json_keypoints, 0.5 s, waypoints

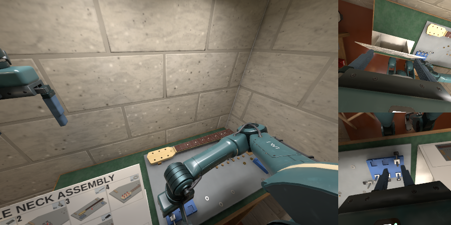R 254 -113 92, 0 2 -100, -10 99 2, 34. L 414 184 448, 0 0 -100, 0 -100 0, 110. Base. Head -22 32. Camera 112 -33 608, 79 -32 -53, -37 -93 0
{"right": {"points": [254.1, -114.9, 211.9, 257.0, -139.7, 91.4, 251.5, -86.2, 92.3]}, "left": {"points": [413.8, 184.2, 568.1, 413.8, 119.2, 448.1, 413.8, 249.2, 448.1]}, "base": [0.0, 0.0, 0.000], "head": [-0.383, 0.560]}

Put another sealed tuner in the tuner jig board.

{"right": {"points": [300.0, -179.6, 219.8, 321.0, -194.2, 99.5, 278.3, -161.4, 100.1]}, "left": {"points": [413.9, 183.7, 568.4, 413.9, 118.8, 448.3, 413.8, 248.8, 448.4]}, "base": [0.0, 0.1, 0.000]}
